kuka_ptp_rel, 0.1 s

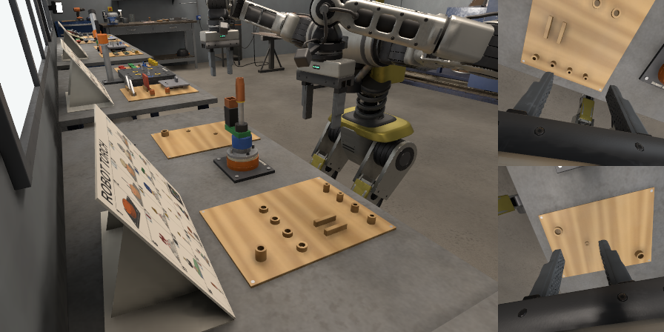R joints 118 50 -101 111 -69 93 150, 392 -197 1033, 0 0 -100, 100 0 0, 46. L joints 101 68 -84 117 102 -103 -120, 371 287 1010, 0 0 -100, 17 -99 0, 70. Torso joints 368. Base. Camera 814 836 1236, -40 -81 -44, -89 45 -2

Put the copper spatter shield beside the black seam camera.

R: PTP_REL {A1 0.39, A2 2.72, A3 0.12, A4 0.58, A5 -0.30, A6 1.22, A7 -1.83}
